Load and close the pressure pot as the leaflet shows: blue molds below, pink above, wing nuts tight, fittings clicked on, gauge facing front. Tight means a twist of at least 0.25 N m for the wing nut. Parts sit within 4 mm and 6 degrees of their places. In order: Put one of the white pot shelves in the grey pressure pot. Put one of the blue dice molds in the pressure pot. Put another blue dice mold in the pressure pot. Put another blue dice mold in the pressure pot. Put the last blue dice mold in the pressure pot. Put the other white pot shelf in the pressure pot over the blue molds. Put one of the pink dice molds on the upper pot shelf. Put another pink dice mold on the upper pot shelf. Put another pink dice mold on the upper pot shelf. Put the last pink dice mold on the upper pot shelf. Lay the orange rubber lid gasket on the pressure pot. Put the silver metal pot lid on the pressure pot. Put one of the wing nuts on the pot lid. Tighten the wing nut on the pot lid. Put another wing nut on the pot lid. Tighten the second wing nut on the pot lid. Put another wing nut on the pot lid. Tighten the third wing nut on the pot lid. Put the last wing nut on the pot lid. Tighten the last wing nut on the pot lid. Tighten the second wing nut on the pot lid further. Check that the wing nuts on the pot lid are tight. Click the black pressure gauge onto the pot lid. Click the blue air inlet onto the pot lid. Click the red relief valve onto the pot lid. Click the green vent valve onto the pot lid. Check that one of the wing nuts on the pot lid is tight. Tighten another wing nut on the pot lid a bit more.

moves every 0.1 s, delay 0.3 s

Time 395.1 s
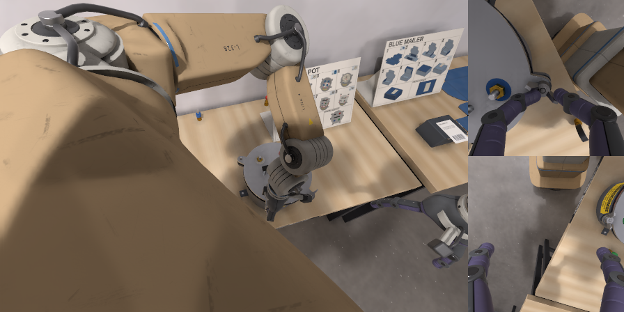C560 R596616270500600500443500582126t500426646i500574647e605534221 L532658297499600500472500404015t500518646i500486645e521554337 E555560

hold
Li500465506
hold
L503505503500497500500t500512500i500452502
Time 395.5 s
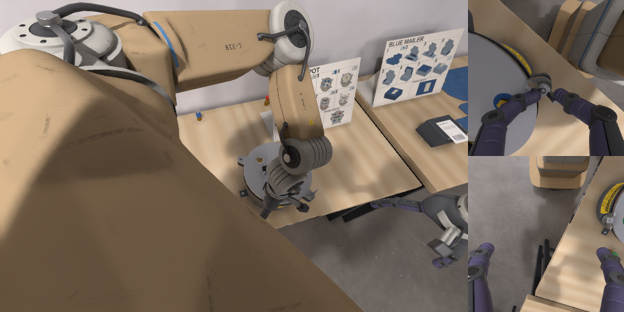C560 R596616270500600500443500582126t500426646i500574647e605534221 L532658297499600500446500416015t500518646i500486645e523552336 E555560

L503504503500493500500t500524499i500439496
L502504503501482500500i500436494
L499499499500465500500t500510500i500496497
L498497498500454499500t500500501i500525501
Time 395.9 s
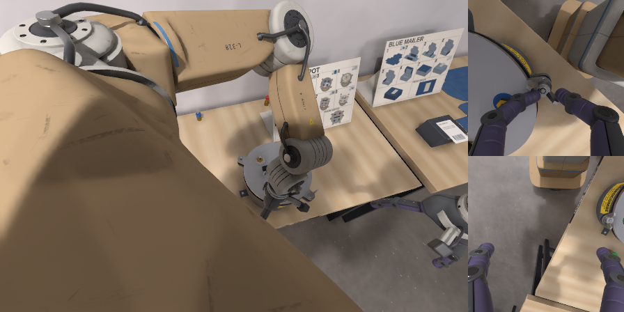C560 R596616270500600500443500582126t500426646i500574647e605534221 L533658298499600500450500413058t500529646i500454650e522552336 E555560

L497498498500450499500t500498500i500532503
L493499495499450501500i500537503
L498498497500449500500i500527500
L500499499500448500500i500507500
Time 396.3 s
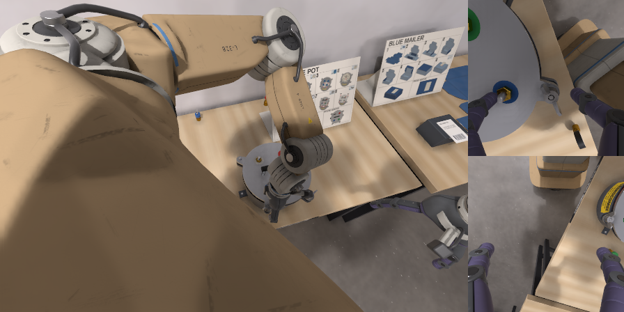C560 R595616269500600500443500582126t500426646i500574647e604534220 L531659297499600500509500400078t500538646i500444646e518556337 E555560

L501499500501450500500i500499500
L500499500501450500500i500496500
L499499499500450500500i500497500
L499498499500449500500e495507501
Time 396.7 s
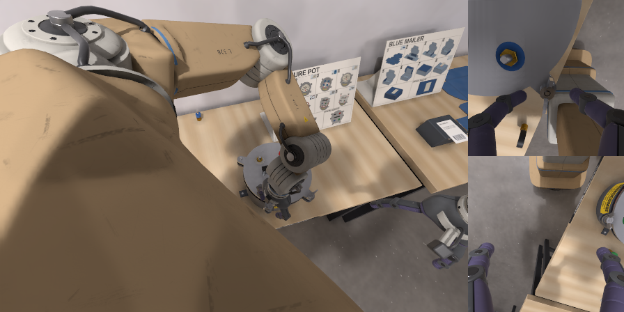C560 R596615270500600500443500582126t500426646i500574647e604534220 L532659297500600499575500434055t500538646i500466646e515561339 E555560

L499499499501450500500e496506500
L499499498501449500500e495508500
L499499498500450500500e495508501
L500499499500450499500e500501501
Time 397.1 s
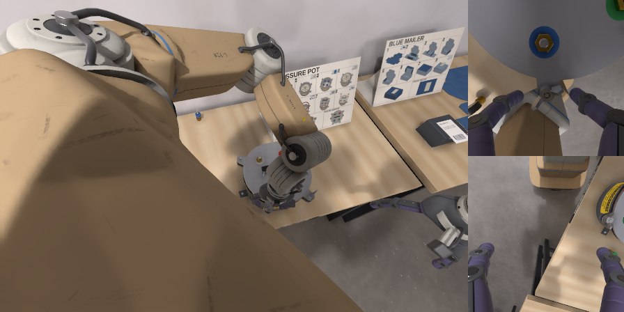C560 R596615270500600500443500582126t500426646i500574647e604534220 L532659297500600499600500494058t500538646i500464646e513564340 E555560

L500499500500450500500
L499499499500450500500e501498500
L499499499500450500500e501498499
L499498499500450500500e499502500
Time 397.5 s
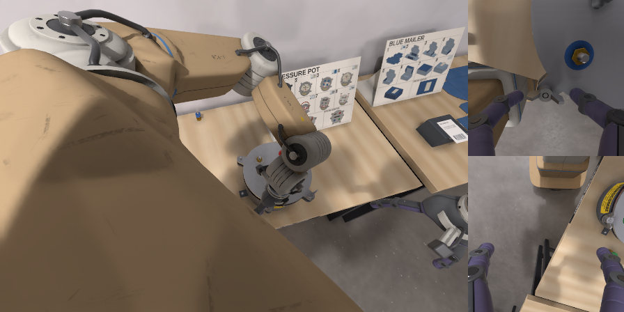C560 R596615270500600500443500582126t500426646i500574647e604534220 L532658297501600500576500564058t500538646i500464646e512566340 E555560

L499499499500449500500e500500500
L499499499500450500500
L499500499500449500500e499501499
L499502499500450500500e501500499
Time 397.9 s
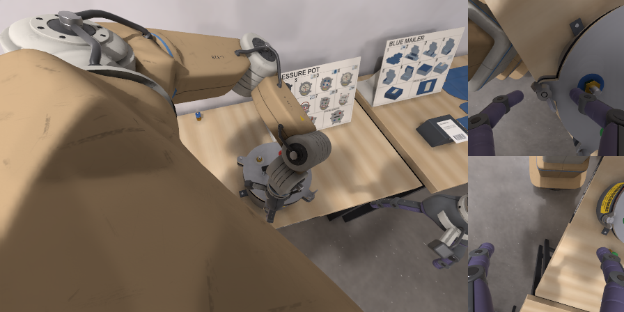C560 R596615270500600500443500582126t500426646i500574647e604533220 L532658297501600500512500599058t500538646i500464646e511566340 E555560

L500501499500450500500e499503499
L500501499500455500500e496506500
L499501499500465500500e499501500
L498501499500478500500e503496500
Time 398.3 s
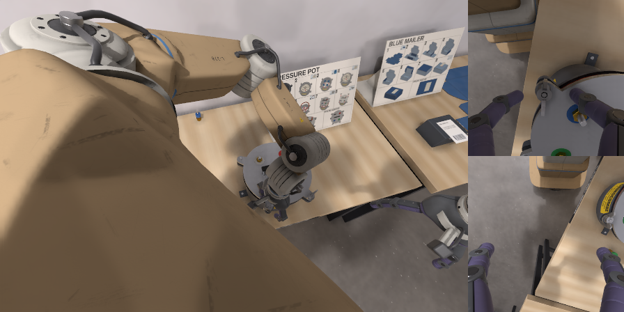C560 R596615270500600500443500582126t500426646i500574647e604534220 L532659297500600501441500581058t500538646i500464646e511567340 E555560

L499500499500490500500
hold
hold
hold
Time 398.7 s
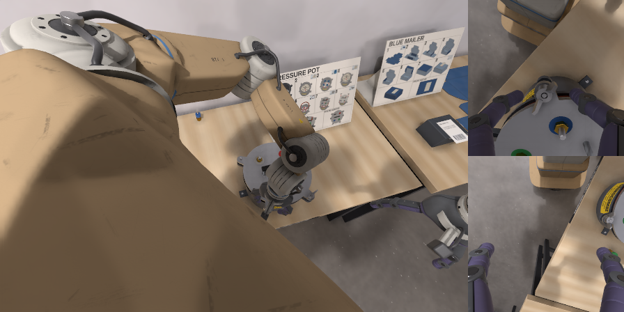C560 R596615270500600500443500582126t500426646i500574647e604534220 L532660297500600501411500546058t500538646i500464646e511567340 E555560

Lt500489500i500512500
L499498499500501500500
L499498498t500489500i500512500
L500498498501501500500t500489500i500512500
Lt500489500i500511500
L499498499500503500500t500497500i500506499
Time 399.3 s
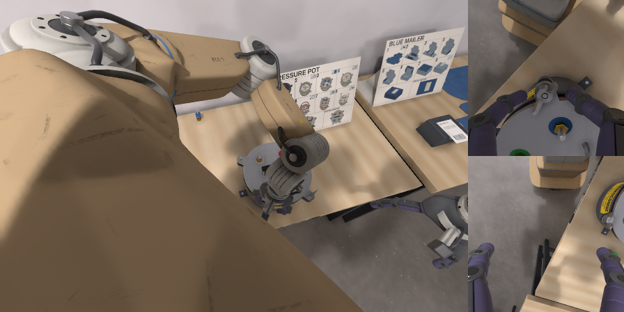C560 R596615270500600500443500582126t500426646i500574647e604534220 L532660297500600500411500546039t500529646i500473646e511567340 E555560

L499499499500512500500t500487495i500520492
L499499499500522500500t500496499i500506498
L499499500500534500500t500487495i500520492
L498498500500545500500t500480491i500531483
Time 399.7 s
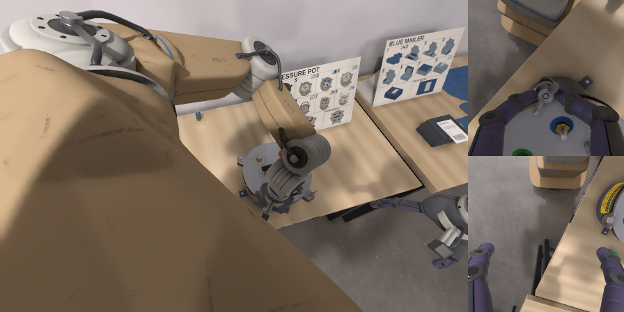C560 R596615270500600500443500582126t500426646i500574647e604534220 L532660297500600501414499551020t500519646i500483646e512567339 E555560

L498498499500548500500t500478489i500533481e507488499
L498499499500550500500t500480491i500531483e508487499
L498499500500550500500t500482492i500529485e508488498
L498498500500550500500t500484493i500527487
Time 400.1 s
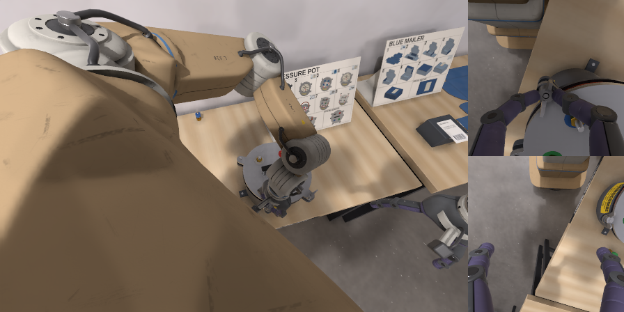C560 R595615270500600500443500582126t500426646i500574647e604534220 L532660297500600501453500588012t500515644i500486645e514564339 E555560

L498498500500551500500t500485493i500525488
L498499500500550500500t500486494i500524489
L498499500501550500500t500487494i500523489
L498499500501551500500t500487495i500522490
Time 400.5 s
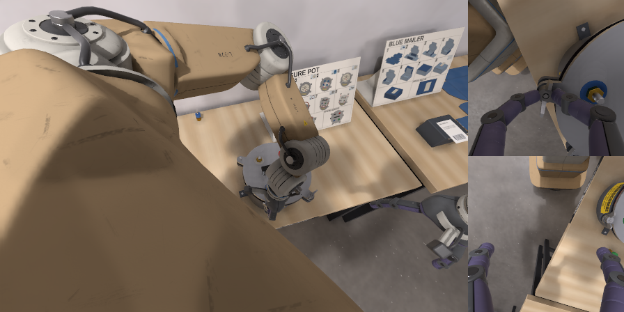C560 R595616270500600500443500582126t500426646i500574647e604534220 L532660297501600500517500599012t500515645i500486645e516560338 E555560

L498499500500550501500t500488495i500521491e504495498
L498499500500549501500e501497500
L498499501500551500500i500520491e499500501
L499500501500551500500t500488495i500519492
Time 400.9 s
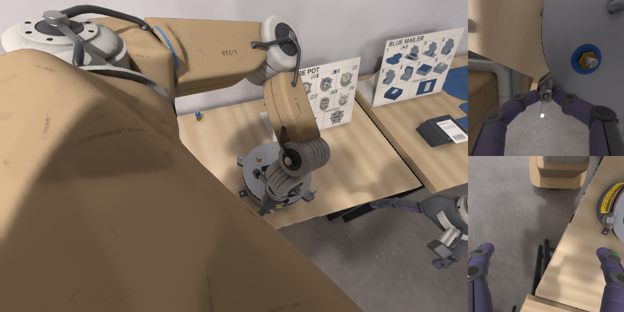C560 R596616270500600500443500582126t500426646i500574647e604534220 L532660297501600500584500554013t500515645i500486645e519556337 E555560

L499500501500549500500t500489495i500518492e499501501
L499499501500551500500t500489496i500517493e499501501
L499499500500550500500e499502501
L499499500500549499500
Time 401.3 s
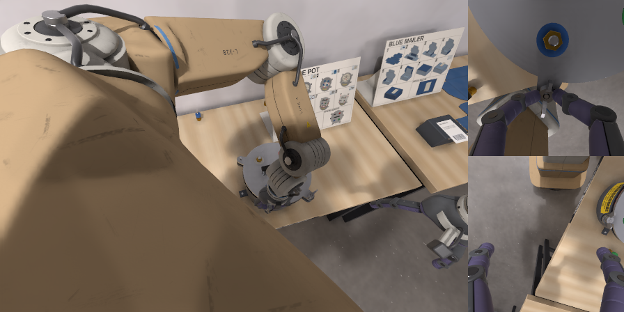C560 R596615270500600500443500582126t500426646i500574647e604534220 L532660297500600499598500482013t500516645i500486646e520556337 E555560

L499499500500550499500e499500501
L499499500500551500500e499501500
L499499500500551500500t500490496i500516494e499502500
L499499500500551500500i500515494e500500500
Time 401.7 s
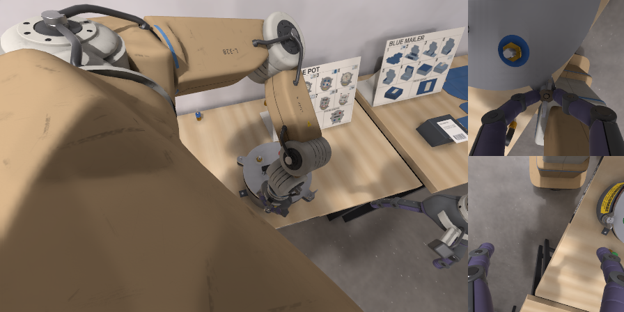C560 R596615270500600500443500582126t500426646i500574647e604534220 L532660297500600499560500420013t500516645i500486646e520555337 E555560

L499499499500550500500e499501500
L500500499500549500500i500514494
L500500499500539500500t500490496
L500499499500529500500
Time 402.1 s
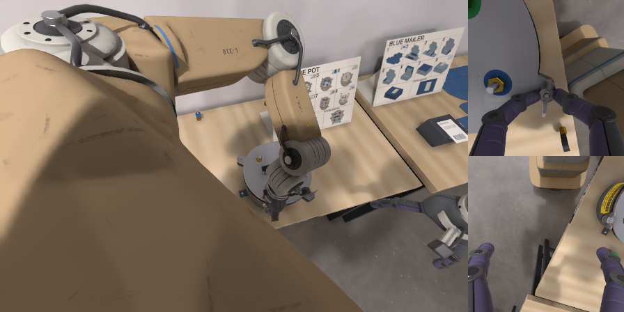C560 R596615270500600500443500582126t500426646i500574647e604534220 L532660297499600500489500401014t500516645i500486646e519556337 E555560

L499499499500516500500
hold
hold
L501499498
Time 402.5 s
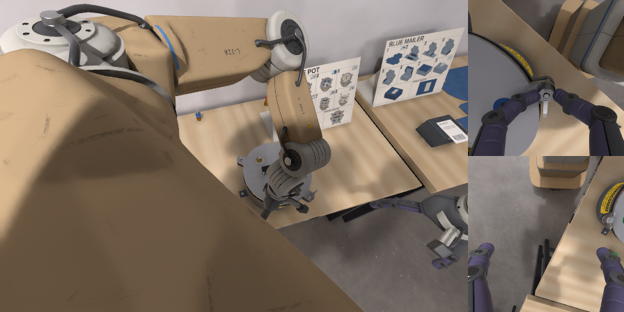C560 R596616270500600500443500582126t500426646i500574647e604534220 L532661297499600500443500418014t500516645i500486646e521555336 E555560

L501499498500499499500t500492497i500511496
L501497498500495499500t500497499i500504499
L501496498500488500500t500501500i500499500
L501495498500472500500t500503500i500497500
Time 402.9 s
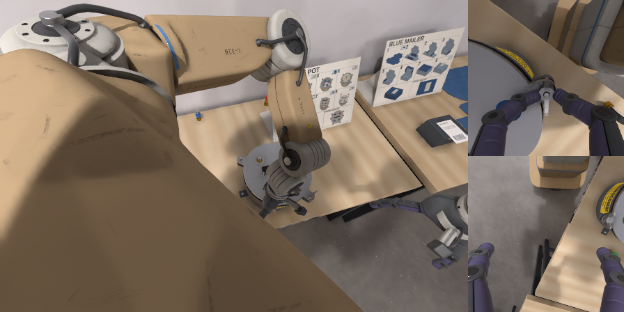C560 R596616270500600500443500582126t500426646i500574647e605534220 L532661297499600500439500421013t500516645i500486645e521554335 E555560

L501494498500456499500t500505500i500495500
L499496499500450500500t500517500i500481500
L498498499500447500500t500518500i500480500
L499499500501448500500t500513500i500484500
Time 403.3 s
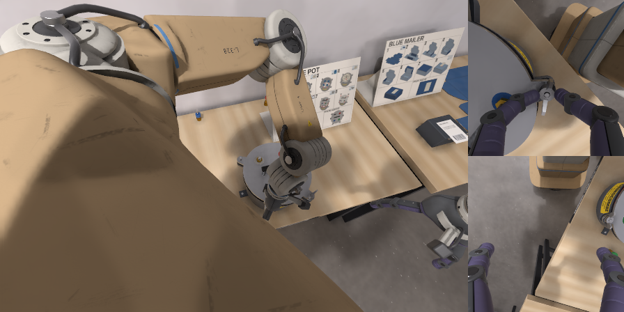C560 R596616270500600500443500582126t500426646i500574647e604534220 L532659297499600500465500406018t500519646i500484646e520555336 E555560

L499499500501448500500
L499499499500448500500
L500499499500447500500
L499499498500448500500
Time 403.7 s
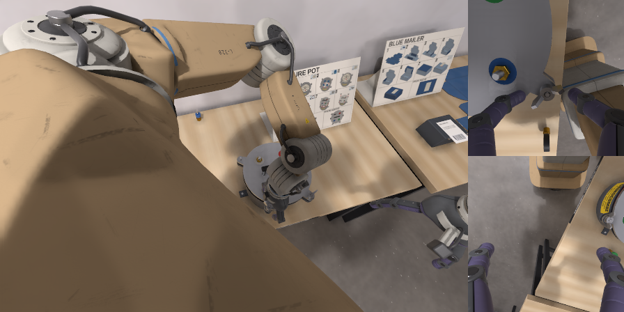C560 R596616270500600500443500582126t500426646i500574647e604534220 L532659297499600500549500413056t500537646i500465646e516560339 E555560

L499499498501448500500
L499499499501447500500
L499499499500449500500e495506501
L499499499500448500500e500499501
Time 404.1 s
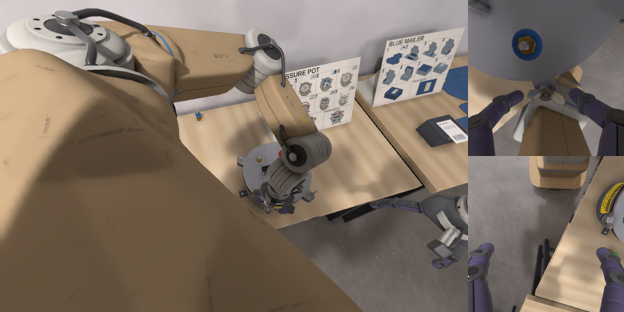C560 R596616270500600500443500582126t500426646i500574647e604534220 L532659297500600499597500475057t500537646i500464646e512565339 E555560

L500498500501448500500e501499500
L500498499501448500500e501499500
L499499499500448500500e501499500
L499499498500448500500
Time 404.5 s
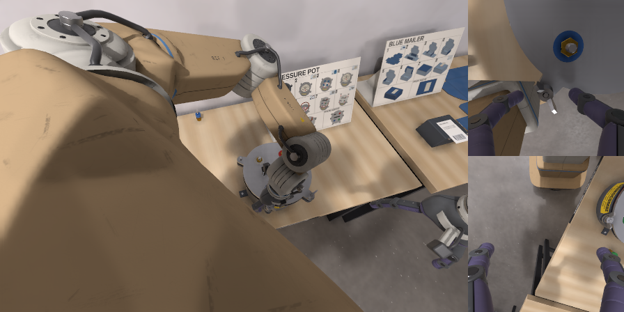C560 R596616270500600500443500582126t500426646i500574647e604534220 L532659297500600500587500550057t500537646i500464646e511567340 E555560

L499498499500448500500e501499500
L499498499500449500500e501498500
L499499499500447500500e502497500
L499499499500448500500
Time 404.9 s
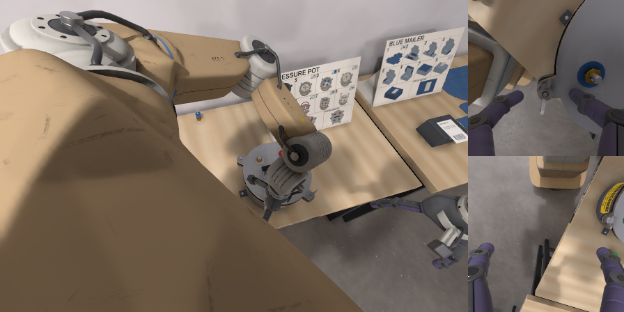C560 R596615270500600500443500582126t500426646i500574647e604534220 L532659297500600500536500593057t500537646i500464646e511567340 E555560

L499498499500449500500e500500500
L499499499500448500500e501498499
L499499499501447500500e500500499
L499500499500447500500e500500499
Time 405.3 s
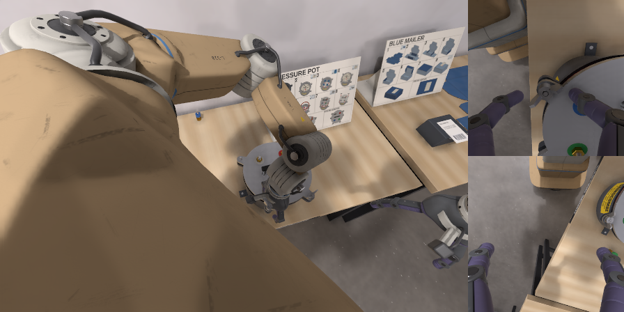C560 R596615270500600500443500582126t500426646i500574647e604534220 L532658297500600500451500587057t500537646i500464646e511567340 E555560

L499501499500448500500e499502500
L500501500500447500500e496507500
L499501500500449500500e493510500
L498502499500459499500e494509499
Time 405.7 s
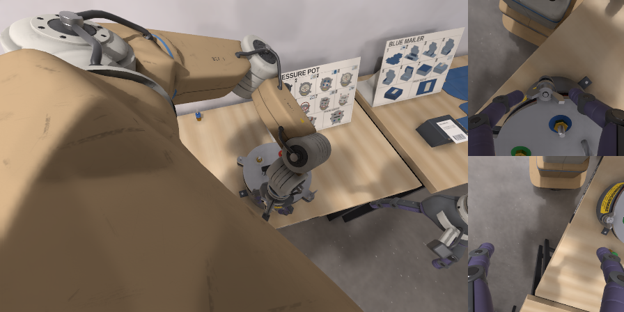C560 R596616270500600500443500582126t500426646i500574647e604534220 L532659297500600501404499527057t500537646i500464646e511567339 E555560

L499502499501470499500
L499500499500484500500
L499499499500495500500i500499501
hold
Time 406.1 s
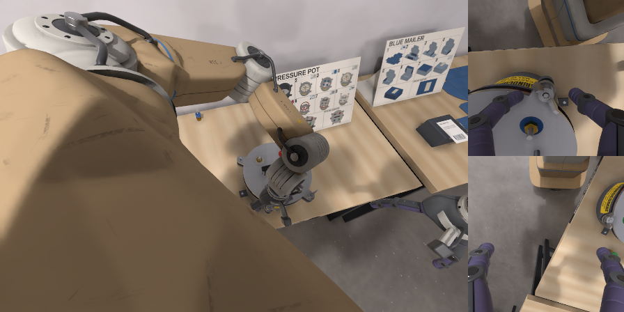C560 R596615270500600500443500582126t500426646i500574647e604534220 L532660297500600501406500466057t500537646i500464646e509571339 E555560

hold
Lt500488500i500511500
Li500512500
L499499499500501501500t500488500i500512500
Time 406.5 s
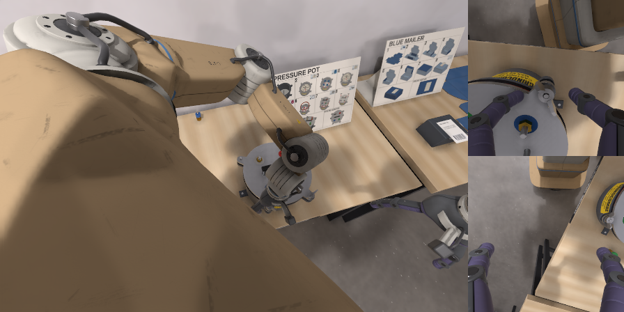C560 R596615270500600500443500582126t500426646i500574647e604534220 L532660297500600501408500462057t500537646i500464646e509571339 E555560

L499499499500502501500t500488500i500512500
Lt500490500i500512500
L498499499500503500500t500493498i500512497
L498499499500511500500t500482492i500527488
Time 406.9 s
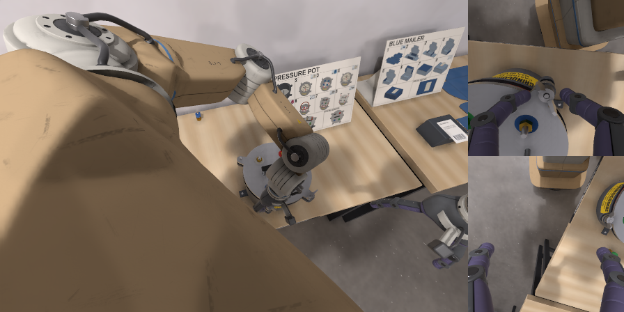C560 R596615270500600500443500582126t500426646i500574647e604534220 L532660297500600501407500462034t500524646i500474646e509571339 E555560

L500499499500522500500t500474486i500536478
L500499499500535500500t500481491i500528486
L500498499500545500500t500480491i500528486
L499498497500550500500e507489500
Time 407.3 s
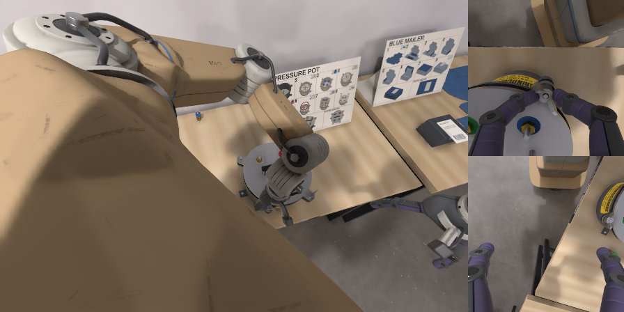C560 R596615270500600500443500582126t500426646i500574647e604534220 L532660297499600501403500474013t500515645i500485645e509571339 E555560

L499498497500552500500e508488499
L498498497500551500500t500482492i500526487e508489499
L498498497500551501500t500484492i500525488e508489499
L497499497500552501500t500485493i500524489e508489498
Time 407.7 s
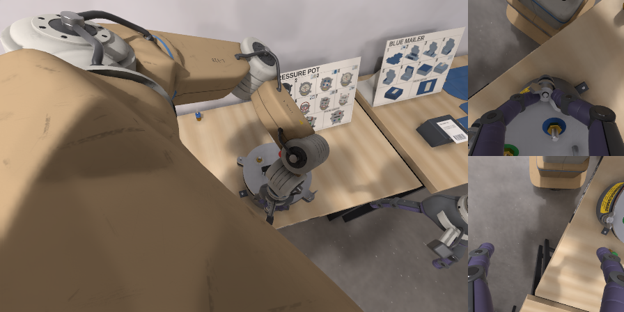C560 R595616270500600500443500582126t500426646i500574647e604534220 L532661297500600501412500548012t500514644i500486645e512567339 E555560

L496499497500552501500t500487494i500522490e508489498
L496499498500553501500t500488495i500521491e508489498
L496499498500552501500t500489495i500520491e507489498
L496499499500552501500i500519492e508489497
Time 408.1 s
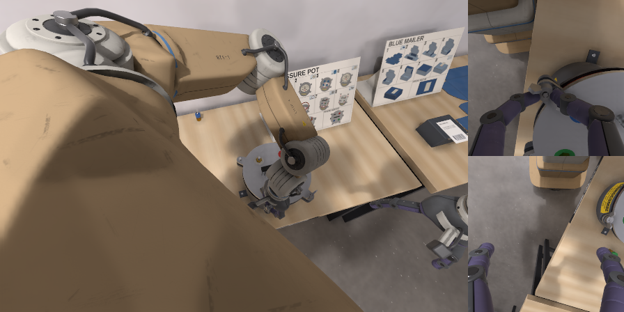C560 R595616270500600500443500582126t500426646i500574647e604534220 L533661297501600501460499592011t500513644i500486645e514564338 E555560

L496499500500551501500t500489495i500518492e508489497
L496499500500551500500i500518493e506491498
L498499500500552500500t500489496e501497500
L498499500500553500500t500491496i500515494e501498500
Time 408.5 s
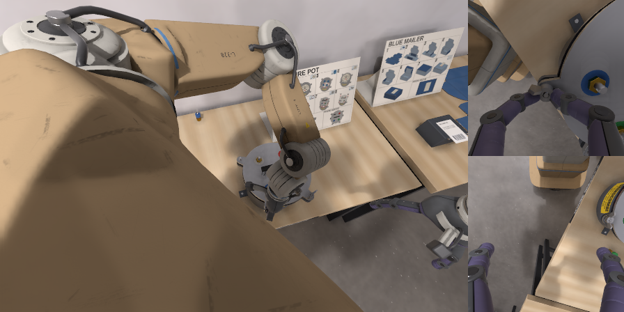C560 R595615270500600500443500582126t500426646i500574647e604534220 L532661297500600500543500590012t500514645i500485645e519558337 E555560

L498499500500552500500t500490496i500516493e500500501
L499499500500551500500t500491496i500515494e500499500
L499499500500551500500t500490497e499500500
L499499499500552500500t500492497i500510496e501499499
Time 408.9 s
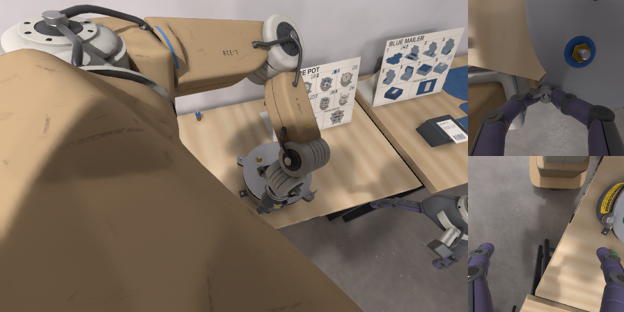C560 R596615270500600500443500582126t500426646i500574647e604534220 L532660297501600500594500535008t500513644i500489644e519556337 E555560

L499499499500551500500t500493498i500509497e500500500
L499499499500552500500t500494498i500507498e501499499
L499499499500552500500t500495498i500506498e499501500
L499499499500551500500t500496499i500505499
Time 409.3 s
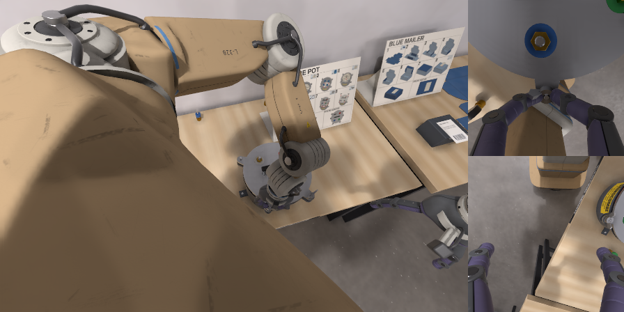C560 R596615270500600500443500582126t500426646i500574647e604534220 L532661297500600499595500470008t500513645i500489644e520556337 E555560

L499499499500552500500t500497499i500503499e500500500
L499499499500552500500t500498500i500501500e500501501
L499500500500553500500t500499500i500502500e499501501
L498500500500559500500t500496499i500506499e503496498
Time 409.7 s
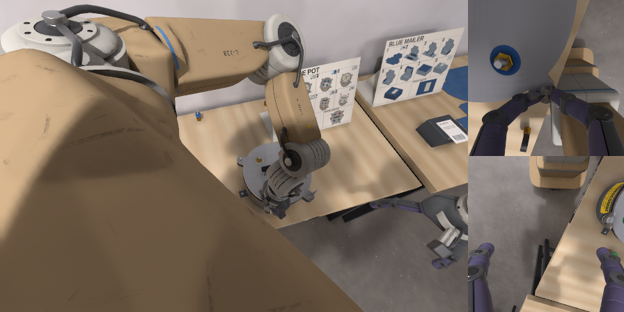C560 R596616270500600500443500582126t500426646i500574647e604534220 L532661297499600500541500409011t500514646i500487645e520556336 E555560

L498500500501574500500t500492497i500512497
L498500499501587499500t500490496i500513496
L488500500501551500500
L485499503501535500500t500502501i500493503
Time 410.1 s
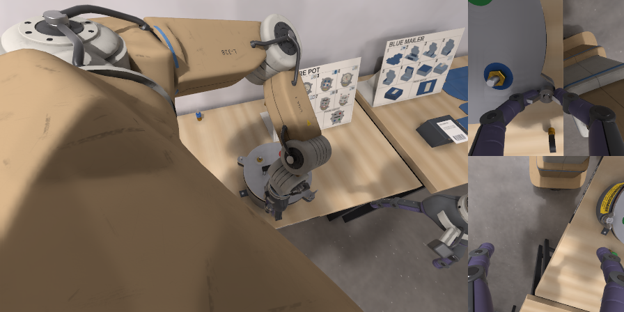C560 R596615270500600500443500582126t500426646i500574647e604534221 L535660297500600499484499401015t500517647i500486646e520556336 E555560

Lt500505502
Lt500507502i500491503
hold
L484500507t500511501i500495500
